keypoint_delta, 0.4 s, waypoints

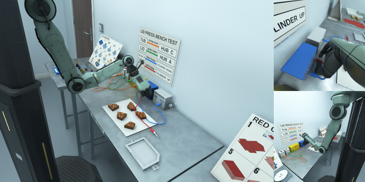R 112 597 1036, 25 92 31, 56 12 -82, 9, tips 21 36 129, 24 73 132, 8 54 78, -14 51 69. Base. Camera 641, 4 49 87, 100 -8 0

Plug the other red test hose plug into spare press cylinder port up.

R482474465522500491515500475t502497499i499507499m500498511r500497509 B500500500
